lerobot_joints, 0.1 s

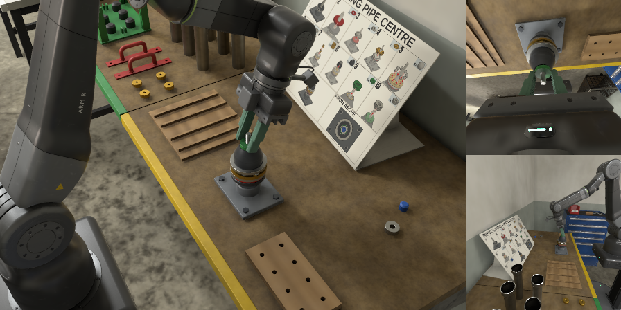R joints -11 35 84 4 82 9, 480 29 151, -36 0 -93, 0 -100 0, 32. Torso joints 480. Base. Camera 114 -598 809, 34 64 -69, 87 -48 -2
{"j1.pos": -10.7, "j2.pos": 35.0, "j3.pos": 83.7, "j4.pos": 4.0, "j5.pos": 81.9, "j6.pos": 9.5, "grip.pos": 29, "t1.pos": 480.0, "forward.pos": 0.0, "left.pos": 0.0, "turn_left.pos": 0.0}

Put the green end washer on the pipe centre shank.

{"j1.pos": -10.7, "j2.pos": 35.1, "j3.pos": 83.7, "j4.pos": 4.0, "j5.pos": 81.8, "j6.pos": 9.5, "grip.pos": 42, "t1.pos": 480.0, "forward.pos": -0.1, "left.pos": 0.1, "turn_left.pos": 0.0}
